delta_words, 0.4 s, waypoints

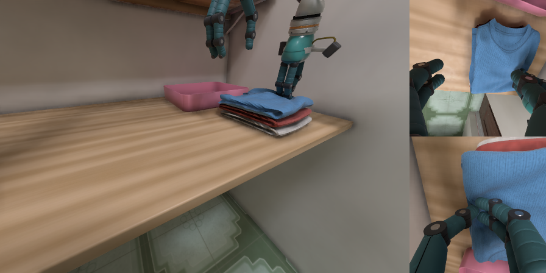R 249 84 435, 12 98 18, -77 20 -60, 0, tips 0 -7 147, 12 5 147, -12 6 148. L 69 -33 378, 13 98 12, 75 -18 64, 93, tips 0 55 146, 12 -54 147, -12 -55 146. Base. Head 2 28. Camera 954, 0 47 88, 100 0 0

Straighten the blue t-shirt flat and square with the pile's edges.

R right 5 up 1 away 3 tipnear 1 tipleft 2 open 22t500485499i500517500m500516499 L right 0 tipnear 1 close 1t500500500i500500500m500500501 B500500500 E500500
